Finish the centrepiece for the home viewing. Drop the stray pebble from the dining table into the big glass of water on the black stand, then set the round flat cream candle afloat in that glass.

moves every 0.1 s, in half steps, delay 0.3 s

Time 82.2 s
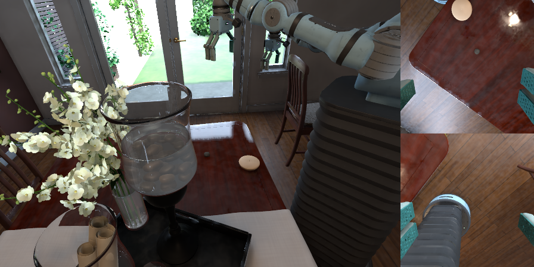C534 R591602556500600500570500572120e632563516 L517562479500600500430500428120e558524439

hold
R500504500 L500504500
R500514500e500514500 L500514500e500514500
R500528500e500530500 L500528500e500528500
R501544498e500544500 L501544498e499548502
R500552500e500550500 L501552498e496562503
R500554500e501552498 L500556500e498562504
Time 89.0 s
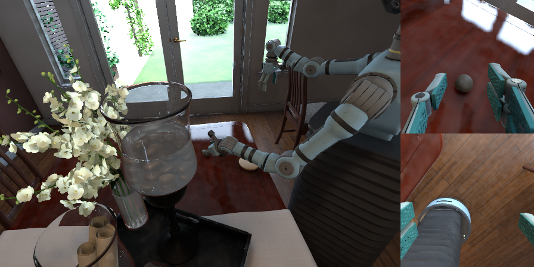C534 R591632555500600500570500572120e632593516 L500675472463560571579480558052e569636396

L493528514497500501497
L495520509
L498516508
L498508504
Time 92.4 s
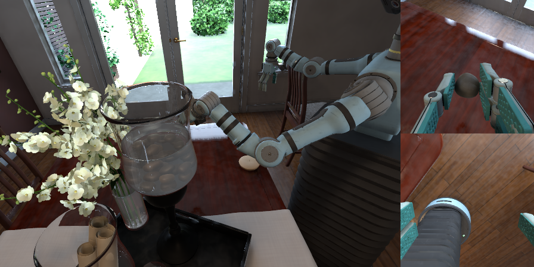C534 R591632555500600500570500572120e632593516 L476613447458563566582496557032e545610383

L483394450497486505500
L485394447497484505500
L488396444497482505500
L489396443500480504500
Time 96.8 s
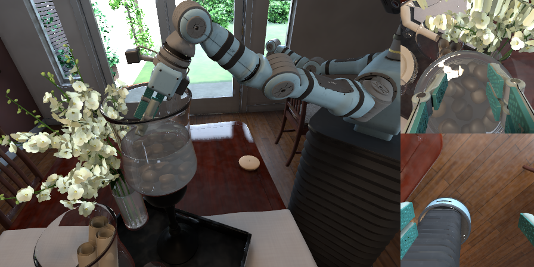C534 R591632555500600500570500572120e632593516 L463562359445584496492499600051e542548376

L504476500499500506500
L509454500500500513500
L515434501499500520500
L522420505498500526500
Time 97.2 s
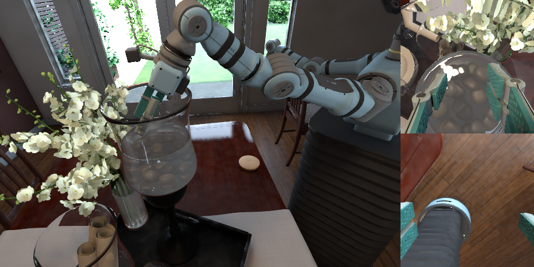C534 R591632555500600500570500572120e632593516 L463561359445583496492500600051e542548377

L528412512496502529505
L528416533493504530500
L525428556490506528504
L515454584485510524500
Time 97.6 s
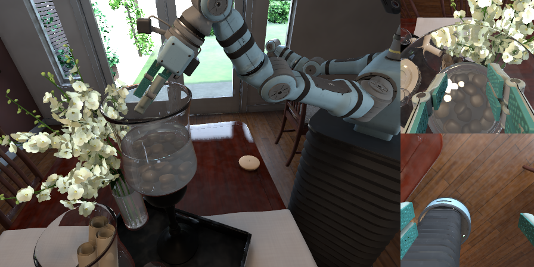C534 R591632555500600500570500572120e632593516 L467546360432573495492500600051e540550378

L507476607482512522504
L502500614479512518500
L503518615477512517504
L509534608478514516500
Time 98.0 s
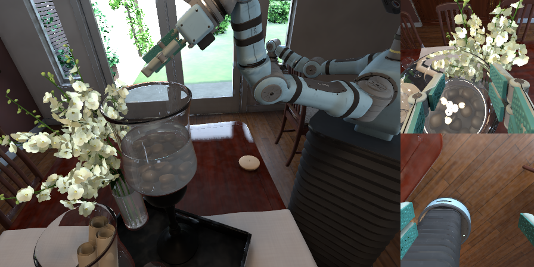C534 R591632555500600500570500572120e632593516 L471534373419558493497507600059e538555385

L514546602478516516504
L518558595478516511500
L522568588480514508505
L529578583481516506500
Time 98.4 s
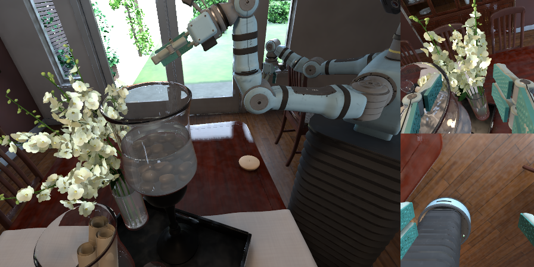C534 R591632556500600500570500572120e632593516 L473538396411544491503524597067e536569396

L532584577482518504504
L533586567486518502500
L536592561488518498504
L539594554489518494500
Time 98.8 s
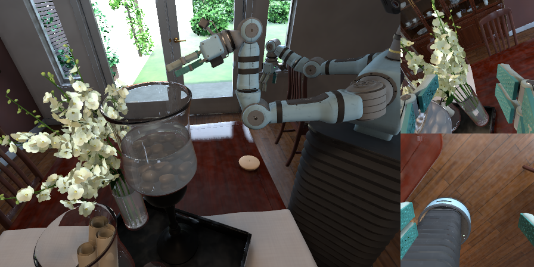C534 R591632556500600500570500572120e632593516 L479552414407536495510538592075e538587403

L541596551489518490504
L546598546490518488500
L548600543491518486504
L549602539492518485500
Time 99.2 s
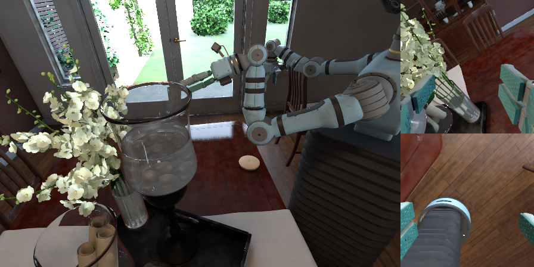C534 R591632555500600500570500572120e632593516 L486571426407536503521546586083e544605405

L549600535493518483504
L553602532494518481500
L556602531495518479504
L557602530496518478500
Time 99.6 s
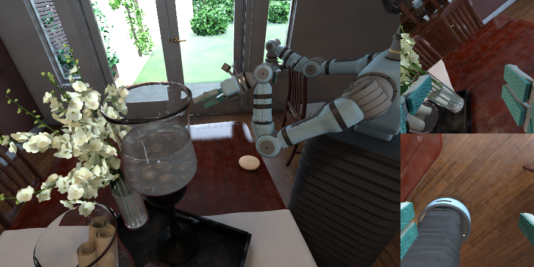C534 R591632556500600500570500572120e632593516 L496591435411544512535549580091e553620406

L556600527497518476505
L559602526498518474500
L561600525498518474504
L564598524498518474500
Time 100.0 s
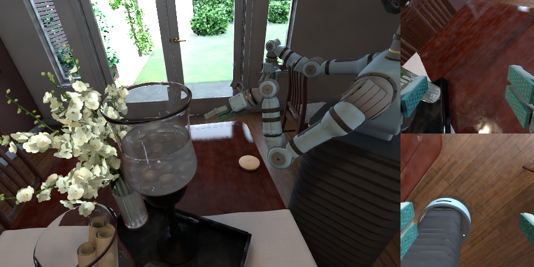C534 R591632556500600500570500572120e632593516 L508612441419555521551546573098e565632404

L565598523497516471504
L567598524498516470500
L567598524500516470504
L567594524502516470500
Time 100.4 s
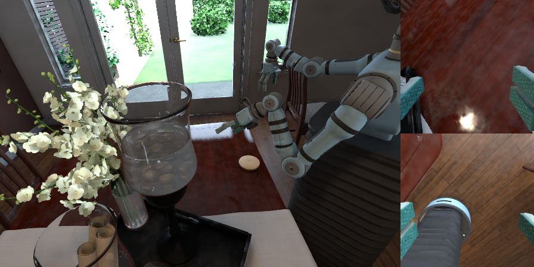C534 R591632555500600500570500572120e632593516 L520632446433568529566538565107e577640400

L568596524501516467504
L568594522501516469500
L568592522502516470503
L559580517503512472500
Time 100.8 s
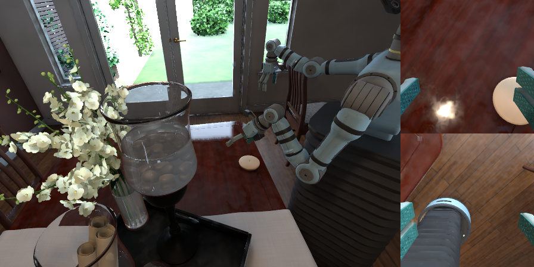C534 R591632556500600500570500572120e632593516 L534652451451580534579523557114e590645397

L549568514501510476500
L534546509502508483500
L522528505502506488500
L511512501
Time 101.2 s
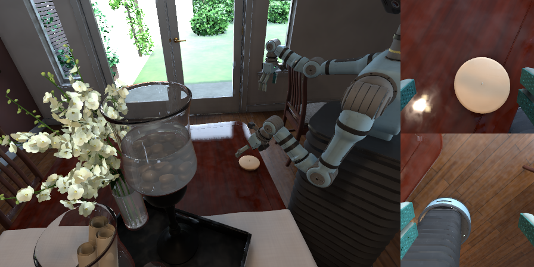C534 R591632556500600500570500572120e632593516 L546670455471588538586506550119e599647395

hold
hold
L499508502
L497518505
